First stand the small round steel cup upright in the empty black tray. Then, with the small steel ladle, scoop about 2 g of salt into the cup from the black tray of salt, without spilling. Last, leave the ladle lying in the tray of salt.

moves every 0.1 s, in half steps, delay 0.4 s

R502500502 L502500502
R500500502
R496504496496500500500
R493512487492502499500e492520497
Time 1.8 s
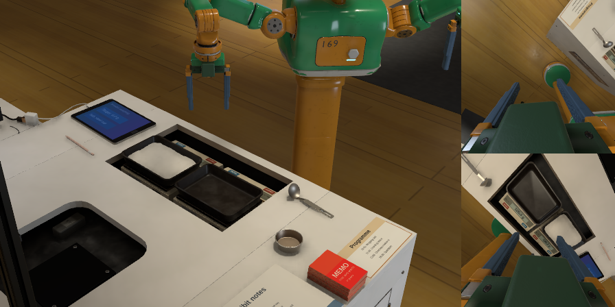C533 R483689587499600501400499497080e479630639 L641657578497600505400497493080e657619622

R488518477490504499500e488534495
R486526466486506499500e487544491
R485536456482506498500e487556489
R488542446480508498500e490566483
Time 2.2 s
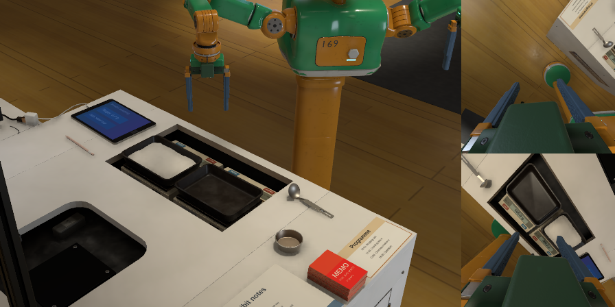C533 R482689586499600499400499497080e479630639 L641657578497600505400497493080e657619622

R493548437478508498500
R502552428476508497500e501584470
R515556419476508497500e512584461
R530554411476506499500e523582452
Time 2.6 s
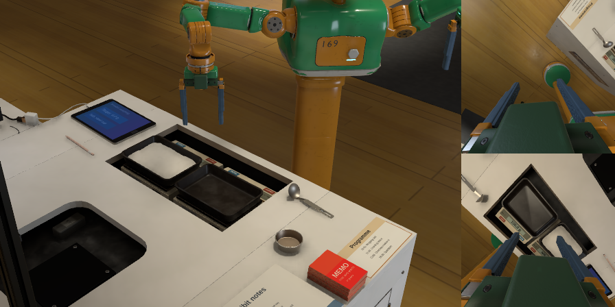C533 R479696577501599489400501502080e476640637 L641657578497600505400497493080e657619622

R544550408476506499500e536582448
R558544406476504501500e546574445
R574534407478500502500e556564444
R586520411478498502500e564554443
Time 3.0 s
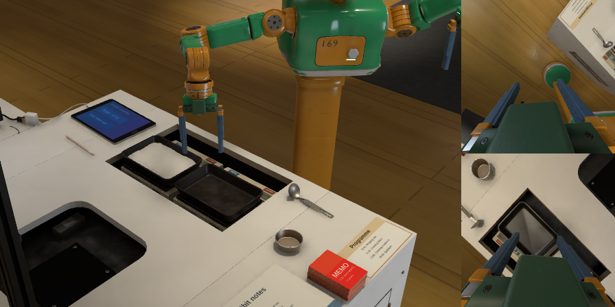C533 R480709561503596473400505507080e477658630 L640657578497600505400498493080e657619622

R596508414475496503500e570544445
R601496422477494506500e572532449
R600486432479492506500e571522455
R595478444479492504500e566514463
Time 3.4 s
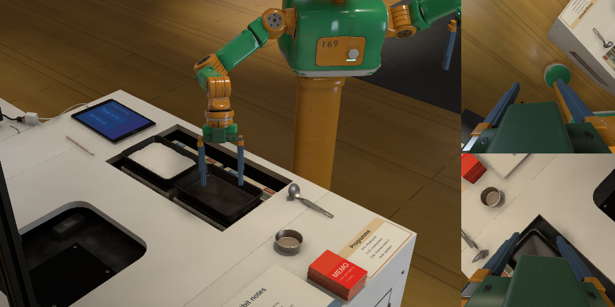C533 R494718540503591459400506507080e487675618 L641657578497600505400498493080e657619622

R583474455479494504500e559510472
R570474465484494502500e551504477
R555476476488494503500e538500484
R538482486490496501500e525500491
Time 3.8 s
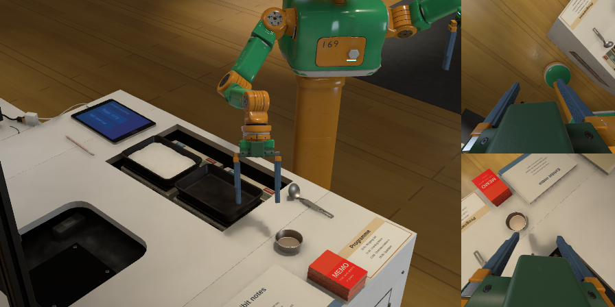C533 R516717523501584446400503502080e503682606 L641657578497600505400498493080e657619622

R519490494494498499500
hold
hold
hold
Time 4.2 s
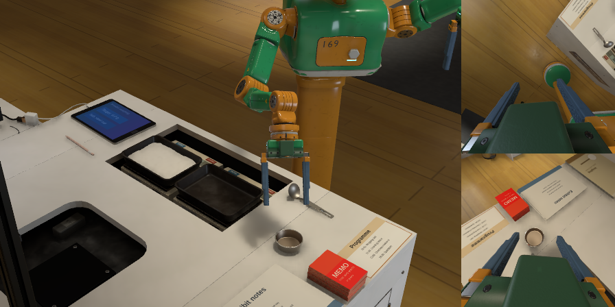C533 R530711516501578438400500498080e514682601 L641657578497600505400498493080e657619622

hold
hold
R498498504
hold
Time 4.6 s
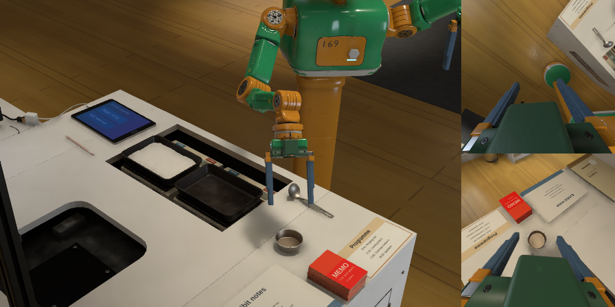C533 R531710515502577437400500497080e516683600 L641657578497600505400497493080e657619622

R500500504
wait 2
R500502502 L498504504
R500514502e502514498 L498516504e498516498
R498532502e500532498 L500532502e496534498
R498544502e500542498 L500544502e498544498
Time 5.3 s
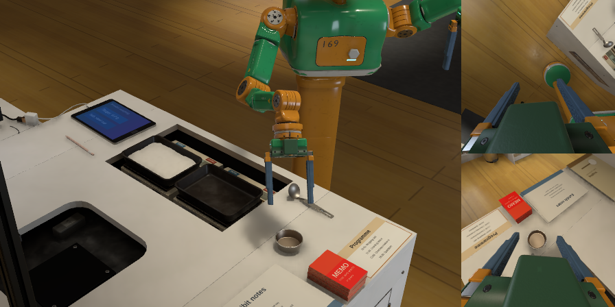C533 R531710516502577437400500497080e515683600 L641657578497600505400497493080e657619622

R500550502e502544500 L500550502e502546498
R500546502e502542500 L500546502e502544498
R500540502e502540498 L500542502e500542498
R500534502e502538498 L498536504e496538498
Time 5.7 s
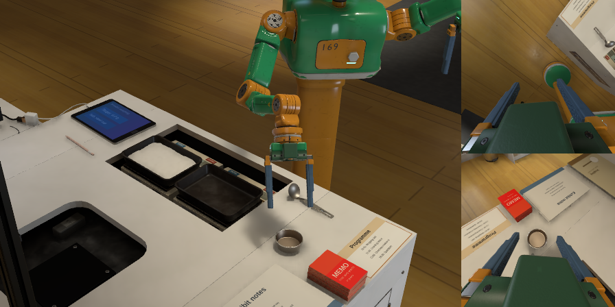C533 R531714516502577437400500497080e515686600 L641661578497600505400497493080e658622622

R500522502e501532494 L498522504e492530495
hold
hold
hold
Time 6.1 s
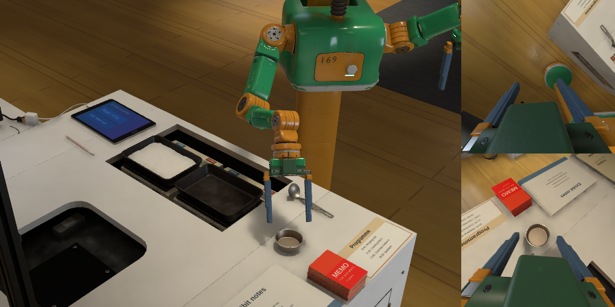C533 R531725516502577437400500497080e515696601 L641672578497600505400497493080e658632622

L500502502
hold
R498502502
R498506500
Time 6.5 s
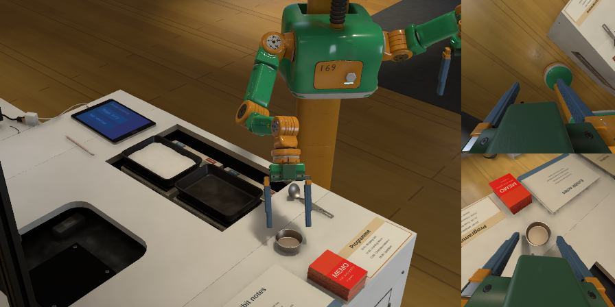C533 R531728516502577437400500497080e515700600 L641675578497600505400497493080e657636622

R500508496
R501512492
R499516488
R500520484
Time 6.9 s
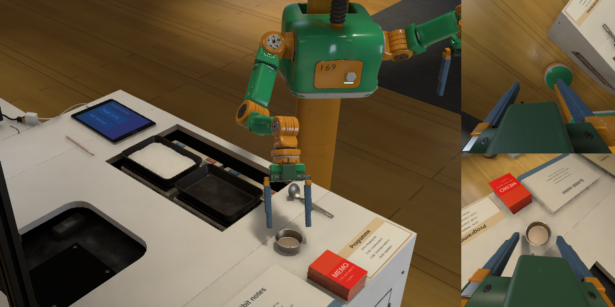C533 R531728516502577437400500497080e515700600 L641675578497600505400497493080e657636622

R500522484
R500518486
R499514490
R501508494
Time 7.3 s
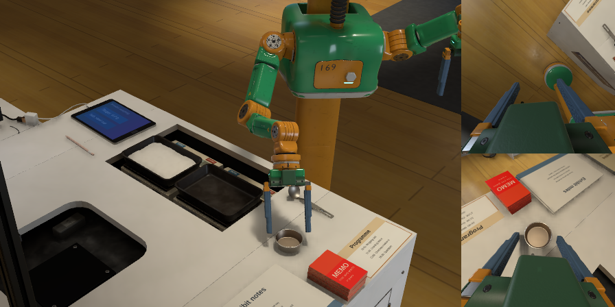C533 R531731513502578437400501497080e517700600 L641675578497600505400497493080e657636622

R500504496
hold
hold
R500500504500500500495
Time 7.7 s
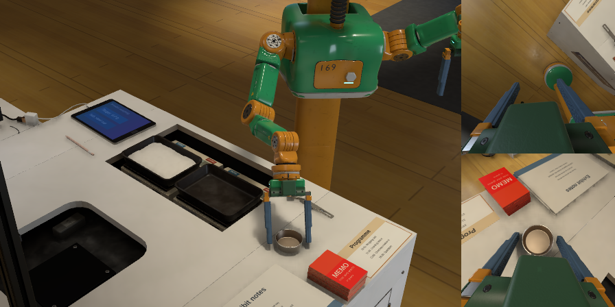C533 R531735510502578437400501497080e519699598 L641675578497600505400497493080e657636622

hold
R500500502500500500495
hold
R500498502500500500495
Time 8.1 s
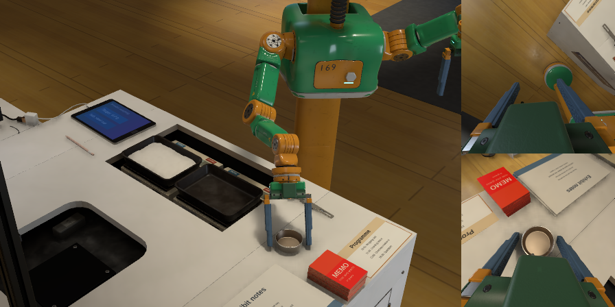C533 R532736509502577437400500497080e520698598 L641675578497600505400497493080e657636622

hold
R500500504500500500495
hold
R498500502500500500495
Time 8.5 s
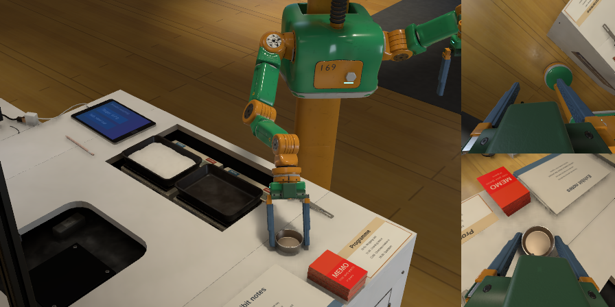C533 R532736509502578437400500497070e520698598 L641675578497600505400497493080e657636622

hold
R500500502
hold
hold
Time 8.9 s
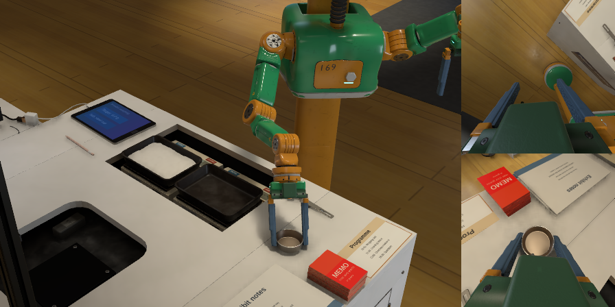C533 R532736509502578437400500497063e520698598 L641675578497600505400497493080e657636622

R498492504
R495482506
R493470509
R491464513
R484466518
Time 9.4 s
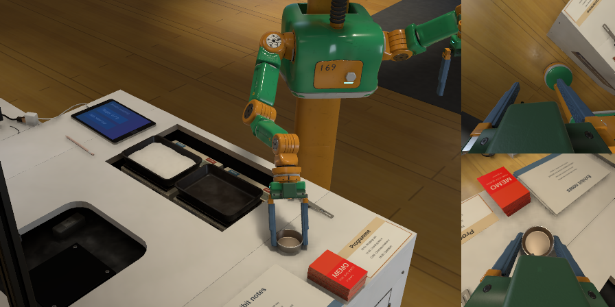C533 R532736509502578437400500497062e520698598 L641675578497600505400497493080e657636622

R479474524
R472484533
R467490541
R463492548
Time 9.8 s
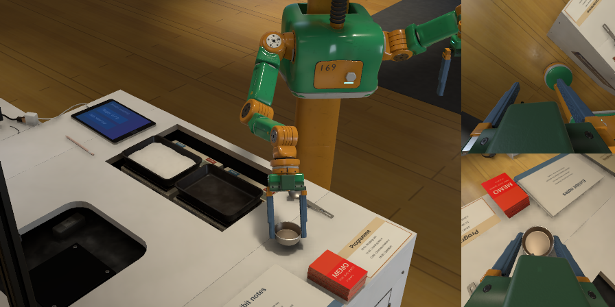C533 R530730511502578437400500497062e518698598 L641675578497600505400497493080e657636622

R458496554
R460498558
R459498562
R457498560
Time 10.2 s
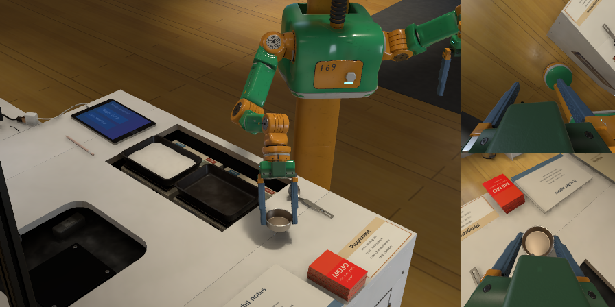C533 R525726517502577437400500497062e511700602 L641675578497600505400497493080e657636622

R456498556
R454500553
R450502555
R449504561
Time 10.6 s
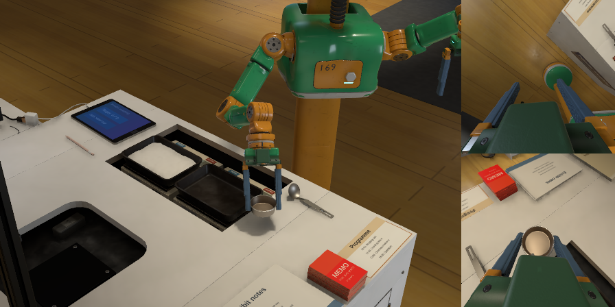C533 R516725530502577436400501497062e501704612 L641675578497600505400497493080e657636622

R451504563
R456506558
R458510552
R463512546
